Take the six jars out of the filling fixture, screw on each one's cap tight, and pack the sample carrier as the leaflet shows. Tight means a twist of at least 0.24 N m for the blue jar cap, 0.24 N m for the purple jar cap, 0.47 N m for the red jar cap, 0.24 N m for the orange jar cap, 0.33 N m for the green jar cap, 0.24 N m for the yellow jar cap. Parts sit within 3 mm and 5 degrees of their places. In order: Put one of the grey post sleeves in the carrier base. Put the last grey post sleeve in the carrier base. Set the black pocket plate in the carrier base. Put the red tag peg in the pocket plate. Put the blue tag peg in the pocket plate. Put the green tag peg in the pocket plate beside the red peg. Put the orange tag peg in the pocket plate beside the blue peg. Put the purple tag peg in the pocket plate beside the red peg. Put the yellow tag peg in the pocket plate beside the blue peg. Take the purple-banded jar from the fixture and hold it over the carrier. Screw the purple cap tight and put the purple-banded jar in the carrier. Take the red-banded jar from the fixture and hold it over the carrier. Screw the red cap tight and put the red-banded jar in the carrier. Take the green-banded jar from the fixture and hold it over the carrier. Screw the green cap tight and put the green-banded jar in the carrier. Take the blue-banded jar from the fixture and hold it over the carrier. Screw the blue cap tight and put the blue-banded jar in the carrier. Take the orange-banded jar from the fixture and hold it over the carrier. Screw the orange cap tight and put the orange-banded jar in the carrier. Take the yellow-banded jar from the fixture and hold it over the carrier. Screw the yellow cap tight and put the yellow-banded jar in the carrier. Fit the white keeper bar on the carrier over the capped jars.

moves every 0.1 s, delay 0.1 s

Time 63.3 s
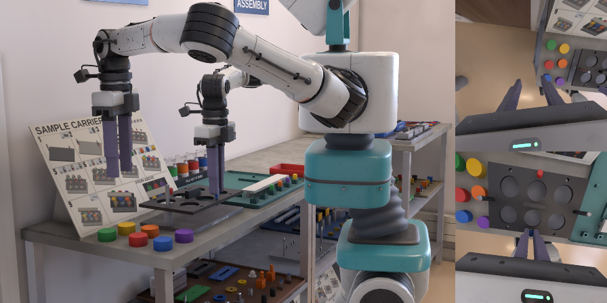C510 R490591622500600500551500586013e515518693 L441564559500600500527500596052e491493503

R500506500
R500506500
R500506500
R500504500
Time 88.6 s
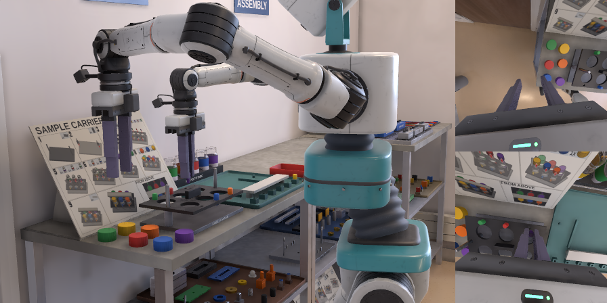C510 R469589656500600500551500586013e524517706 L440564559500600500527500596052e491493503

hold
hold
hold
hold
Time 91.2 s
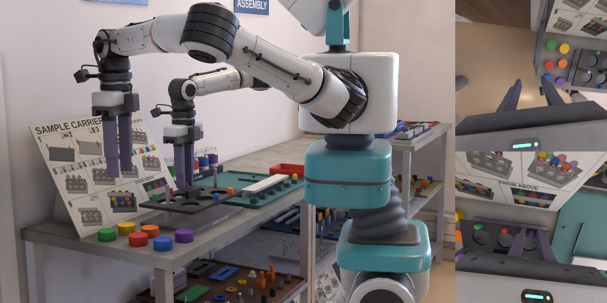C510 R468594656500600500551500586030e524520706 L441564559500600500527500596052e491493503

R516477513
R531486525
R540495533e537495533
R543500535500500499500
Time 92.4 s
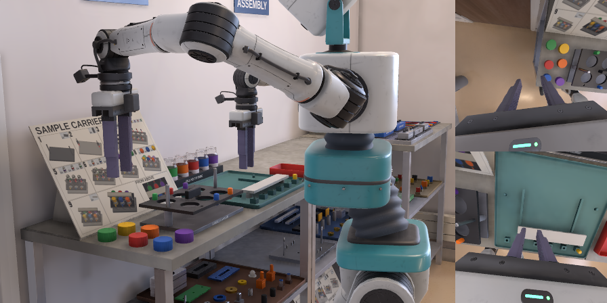C510 R516590696499600500551501586030e582522734 L441564559500600501527499596052e491493503

R542503535
R542503534
R542503534
R542504535e553511482
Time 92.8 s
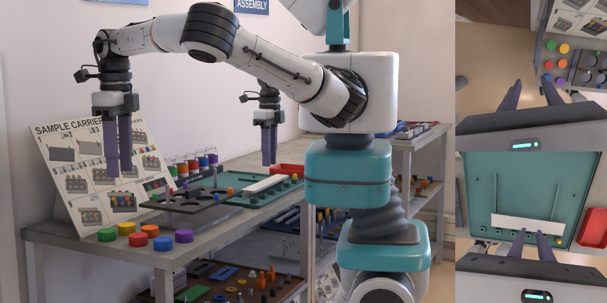C510 R535591711499600500551501586030e608526730 L441564559500600501527499596052e491493503

R541504534e547512479
R540504533e541510478
R531510525e532507481
R517519514
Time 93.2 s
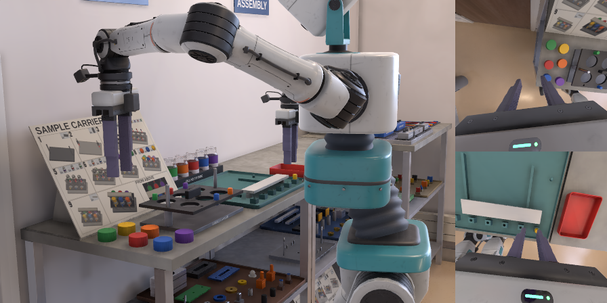C510 R551594724500600500551501586030e626531721 L441564559500600500527500596052e491493503

R505517505
R501509501
hold
hold
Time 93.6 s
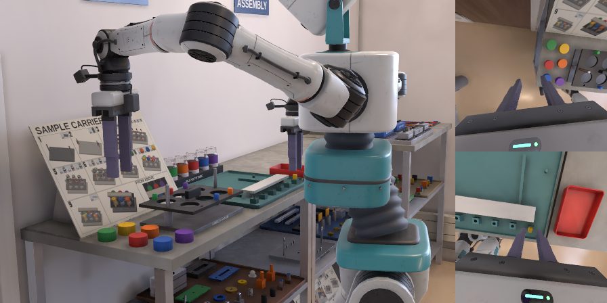C510 R553598725500600500551500586030e627531720 L441564559500600500527500596052e491493503

hold
R500500500
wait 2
R499507499
R498514499
R499516499
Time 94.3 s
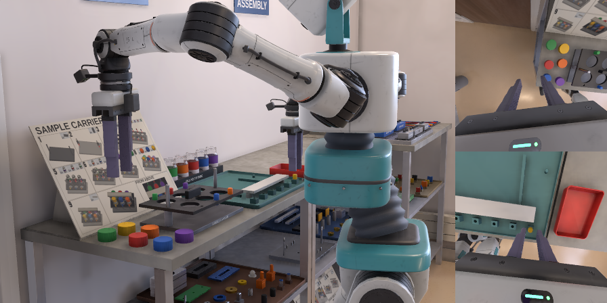C510 R552599725500600500551500586030e627530720 L441564559500600500527500596052e491493503

R500514500
R500509500
hold
hold
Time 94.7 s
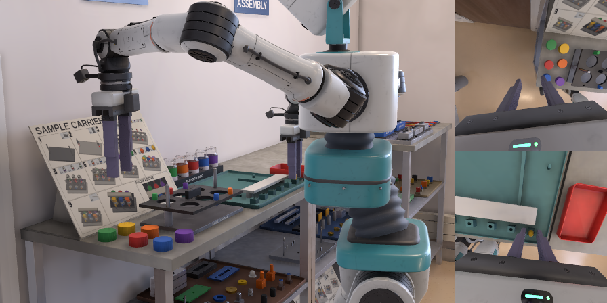C510 R552605725500600500551500586030e627530721 L441564559500600500527500596052e491493503

hold
R500500500500500500471
hold
hold
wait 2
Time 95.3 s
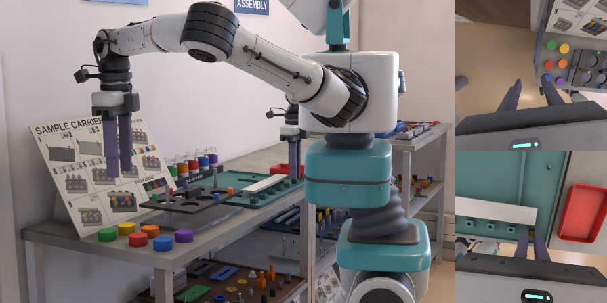C510 R552605725500600500551500586013e627530721 L441564559500600500527500596052e491493503

hold
R499492499
R498478496
R491473484e494504504
R480479467
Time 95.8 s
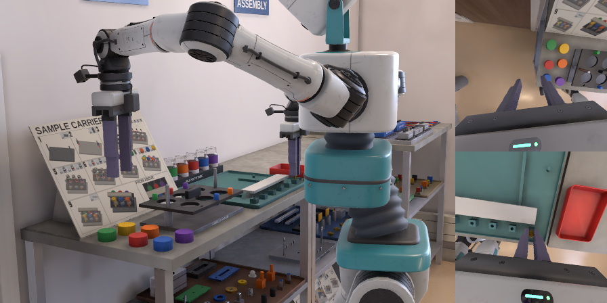C510 R551599724500600501551500586013e626530721 L441564559500600500527500596052e491493503

R473487457
R472491454
R472491453
R472491453
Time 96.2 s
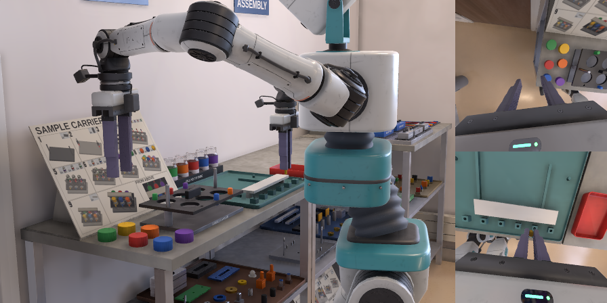C510 R542594708501600501551499586013e614528728 L441564559500600500527500596052e491493503

R472492452
R471493452
R471492453
R471492453
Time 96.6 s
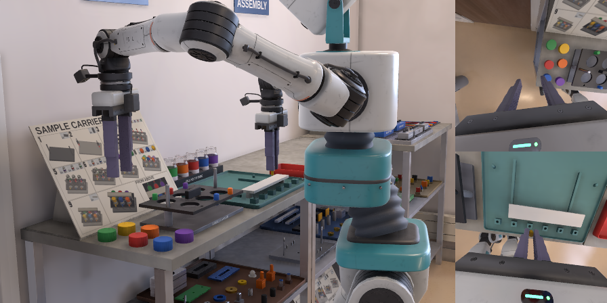C510 R529590687501600501551499586013e587522734 L441564559500600500527500596052e491493503

R471492453e435484489
R472492453
R471491453
R471491453
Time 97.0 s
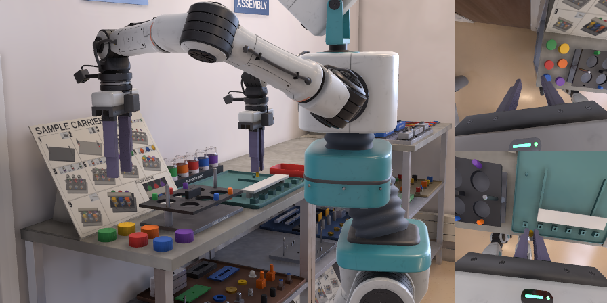C510 R516586664501600501551499586013e551515726 L441564559500600500527500596052e491493503

R472493453
R472494453e453490464
R472496453e458491462
R471498453e461495458
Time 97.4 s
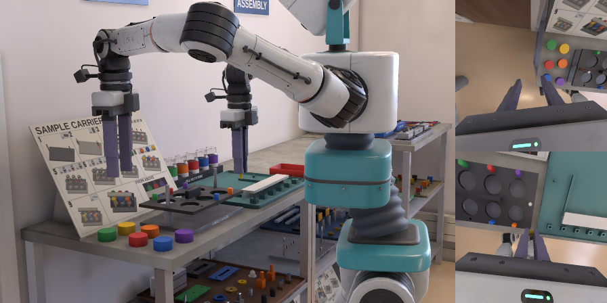C510 R505584646501600501551499586013e534512715 L441564559500600500527500596052e491493503

R471500453e465499457
R471500453e469500456
R471502453e473502455
R471505454e477504454
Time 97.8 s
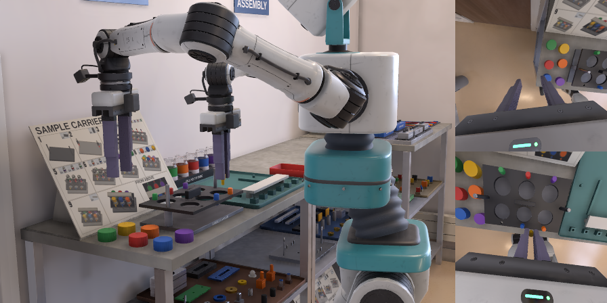C510 R491583623501600501551499586013e515510690 L441564559500600500527500596052e491493503

R475511461
R482517473
R490517486
R495511496
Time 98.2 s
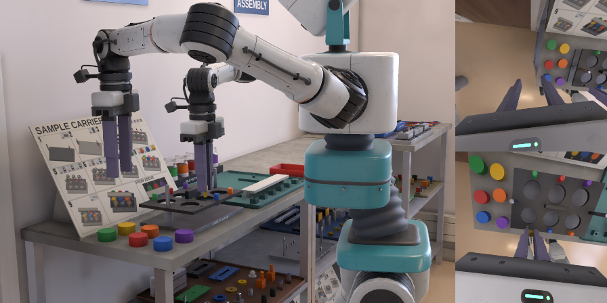C510 R483588608501600501551499586013e510513678 L441564559500600500527500596052e491493503

R498505500
hold
hold
hold
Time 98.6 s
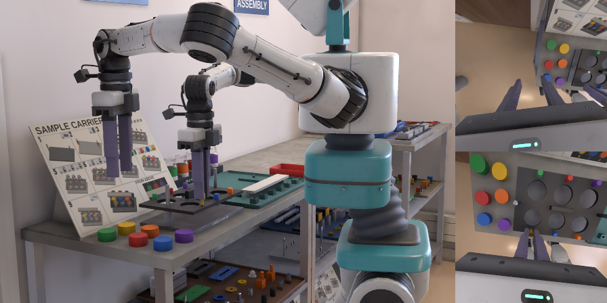C510 R481591607500600500551500586013e509515677 L441564559500600500527500596052e491493503

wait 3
R499501500
R499502500
R500504500
R500506500
R500506500
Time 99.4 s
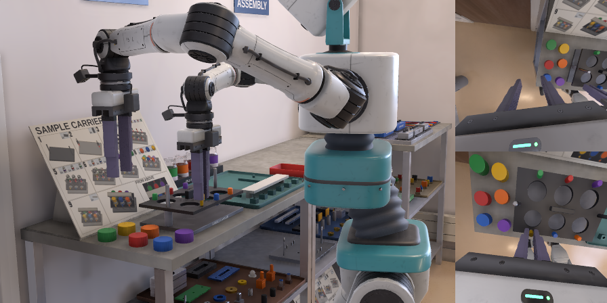C510 R481591607500600500551500586013e509516676 L441564559500600500527500596052e491493503

R500506500
R500506500
R500505500
R500503500
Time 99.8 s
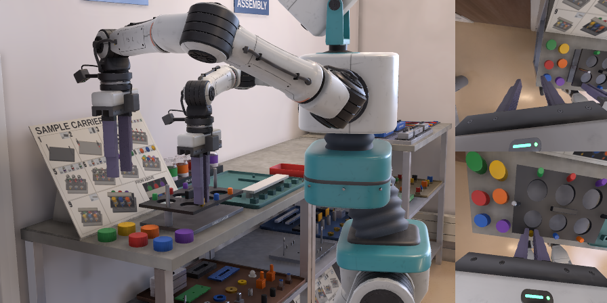C510 R481594607500600500551500586013e509517676 L441564559500600500527500596052e491493503

hold
hold
R500500500500500500538
hold
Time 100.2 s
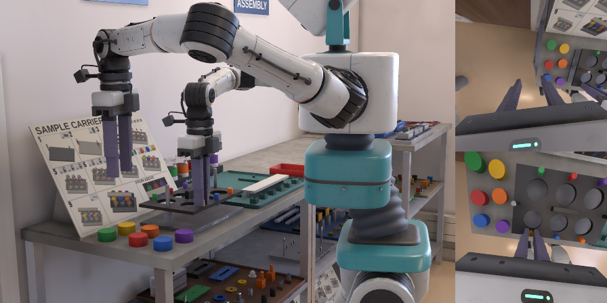C510 R481595607500600500551500586013e509518676 L441564559500600500527500596052e491493503

hold
hold
hold
hold
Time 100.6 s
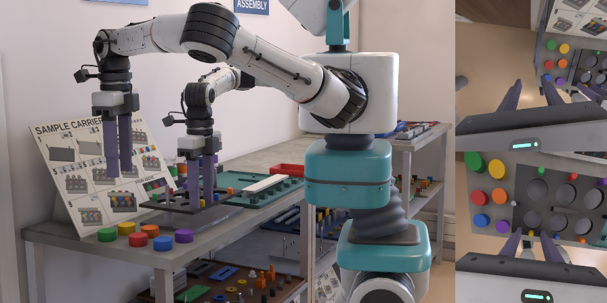C510 R481595607500600500551500586051e509518676 L441564559500600500527500596052e491493503

R500499501
R500489504500500501500 L502501501500498500500
R501475509501500502500 L504503503500496500500
R503473524503500504500e509480519 L507506506500493500500
R504478541504500507500e516478533 L509508508500490500500
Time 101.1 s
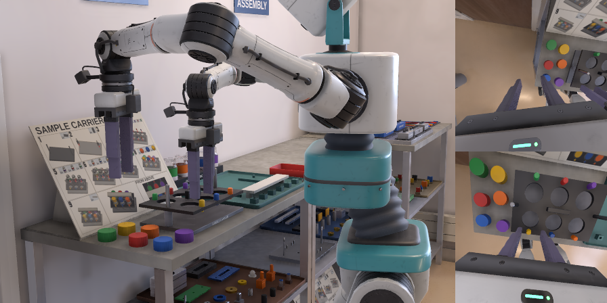C510 R482587612496600502551500586051e511512681 L442566560500600500521500598052e491493503

R505482551505500508500 L510509510500488500500
R505483553506500508500 L512510511500487500500
R505485553506500508500 L512511510500487500500
R505487554506500509500 L512510509500487500500
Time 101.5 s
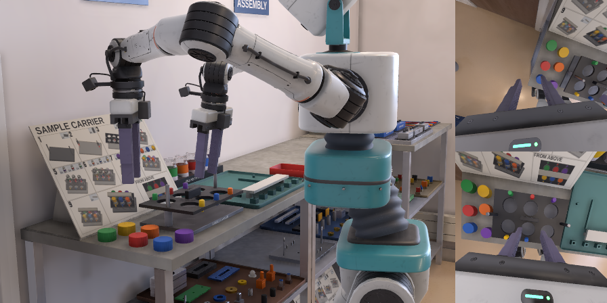C510 R483580632485598508551500586051e518507694 L446570564500600500505500600052e491493504

R505490555506500509500e533491537 L511510510500487500500e496506501
R505494555506500508500e536494535 L511510510500487500500e496507501
R505496554506501508500 L512511510500486500500
R506499555506501509500 L512510510500487500500
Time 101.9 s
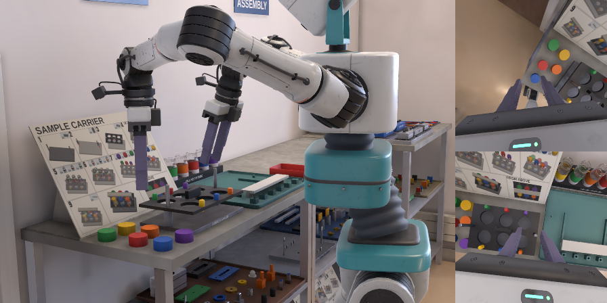C510 R486576659470594517551501586051e537504715 L452575569500600500482500598052e489494505

R506501556506500509500 L512510511500487500500
R505503555506500509500 L512510511500487500500
R505504554506501508500e549513525 L512510510500487500500
R506506554506501508500e552515521 L511510510501487500500
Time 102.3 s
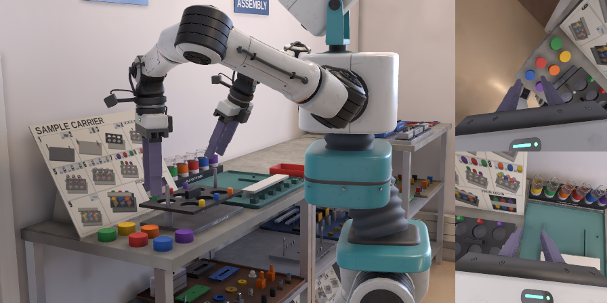C510 R488577680459588523551501586051e553509726 L457579573499600499465500594052e488494507

R506506554506500509500 L511511510501487500500
R506507554506500509500 L512511510500487499500
R506506554506500509500 L512510510500487500500
R506506554506500509500 L512510510500487500500
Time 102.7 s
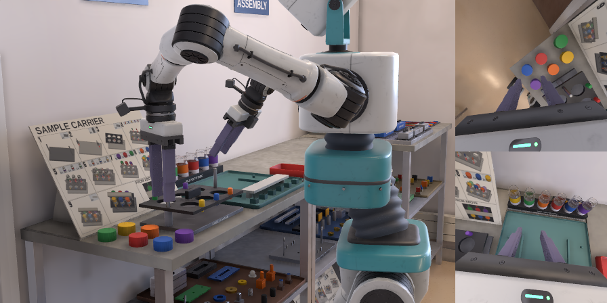C510 R490580704448580530551501586051e577518733 L462583577500600500447500585052e487494510

R506505555506501509500 L512510510500487500500
R506506555506501509500 L511510510500487500500
R506506554506500509500 L511511510500487500500e494506506
R506505554506500509500 L511511510501487500500e494508506
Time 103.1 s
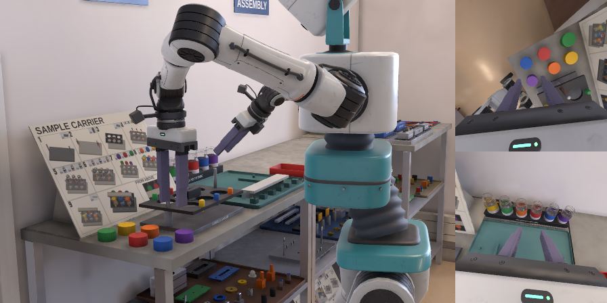C510 R493582727438569537551500586051e601526732 L467588582500600499431500573052e485493514

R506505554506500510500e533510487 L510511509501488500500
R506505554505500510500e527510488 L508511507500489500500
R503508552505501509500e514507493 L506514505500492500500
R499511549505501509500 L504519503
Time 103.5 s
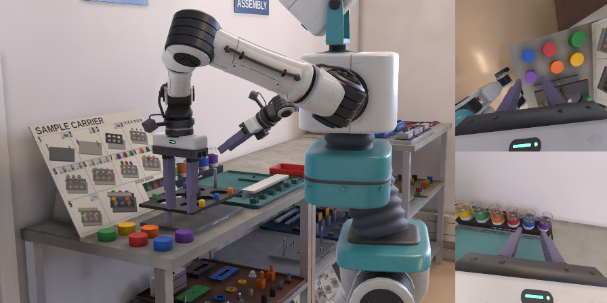C510 R495585751429557542551500586051e616531727 L471593585499600500419500559052e483495517

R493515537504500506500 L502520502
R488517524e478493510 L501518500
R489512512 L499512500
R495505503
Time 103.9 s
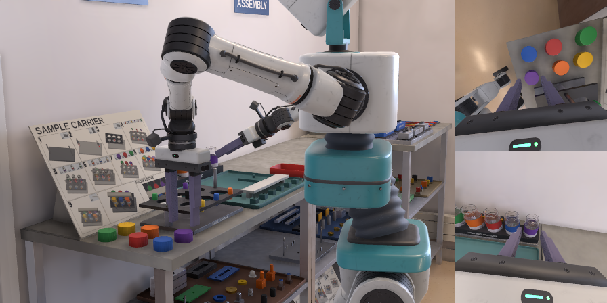C510 R492592765425550544551500586051e613530728 L472601586500600500419500558052e481499520

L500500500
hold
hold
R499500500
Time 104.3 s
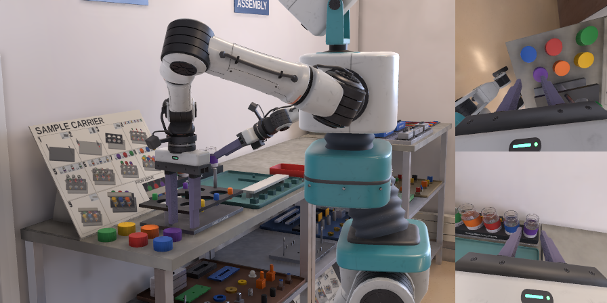C510 R491592766425550544551500586051e611530729 L471601586500600500419500558052e481499520

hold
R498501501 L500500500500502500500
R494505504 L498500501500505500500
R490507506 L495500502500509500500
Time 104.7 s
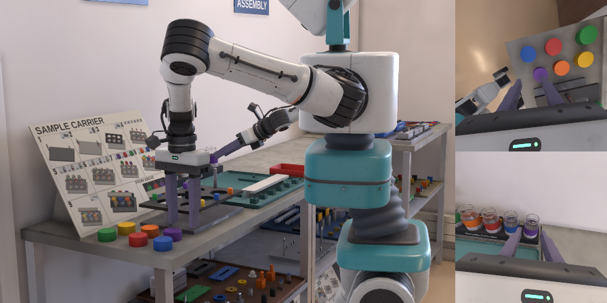C510 R490593766425550544551500586051e609529730 L471601586499600500421500561052e481499520

R488508506 L493500502500513500500
R488508507 L492500502500516500500
R489508506 L492500503500517500500
R490507506 L492500503500516500500
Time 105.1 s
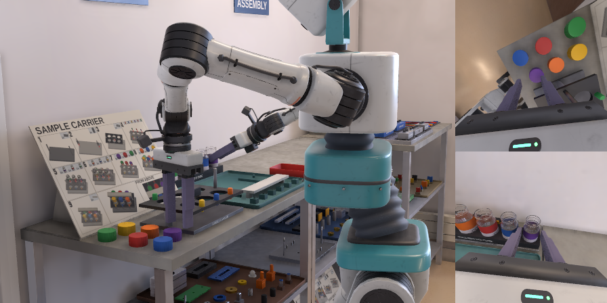C510 R485596769425550544551500586051e601528732 L468601587500600500436500577052e480501520

R490507506 L492500503500516500500
R492506505 L492500503500514500500
R496503502 L494500502500511500500e499500504
L496500501500508500500
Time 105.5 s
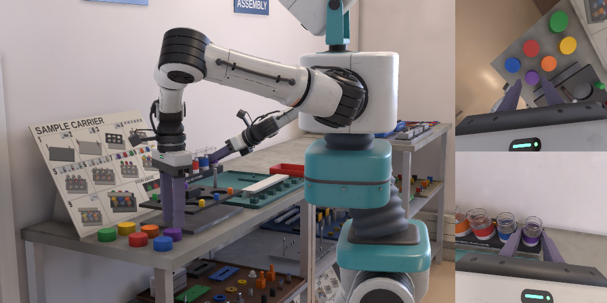C510 R481599771425550544551500586051e597527733 L465601588500600500452500588052e479503521

hold
L500500500
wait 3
R500500500500500500460
R500500500500500500460
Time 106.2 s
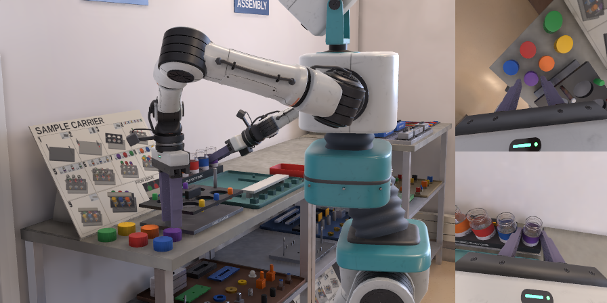C510 R482599771425550544551500586051e596527733 L464601588500600500457500590052e479502522

R500500500500500500460
R500500500500500500490
R500495500500500500490 L500502500
R500482500500500500490 L501507500
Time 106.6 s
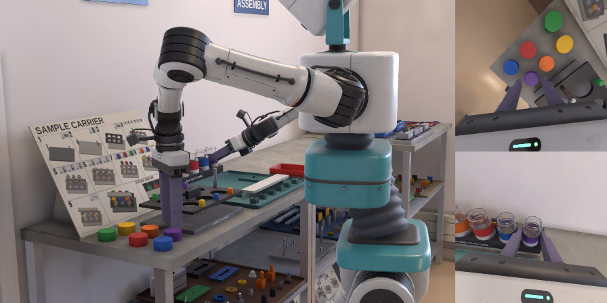C510 R482598771425550544551500586046e596527733 L464601588500600500457500590052e479502522

R504471498 L501511500
R515469491 L500512500
R523473481500499500500 L500512500
R524478469500496500500 L500512500
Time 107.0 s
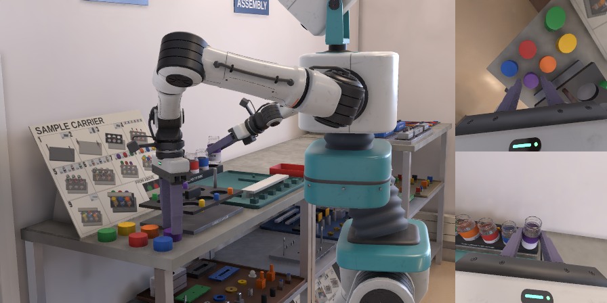C510 R487586767426550544551500586046e609529730 L464606588500600500457500590052e478505523

R516483458500492500500 L500510500
R503486451500488501500
R492487447500486501500
R488487446500485500500
